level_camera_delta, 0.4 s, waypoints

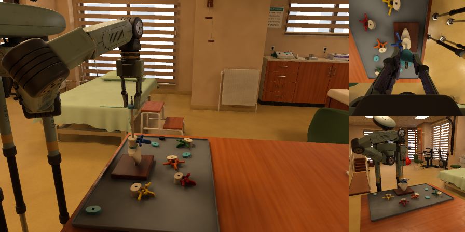R -145 230 834, -1 100 0, -100 -1 8, 27. Base. Camera 501, 1 32 95, 100 -2 0

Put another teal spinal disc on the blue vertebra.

R501530499500500500494 B500500500
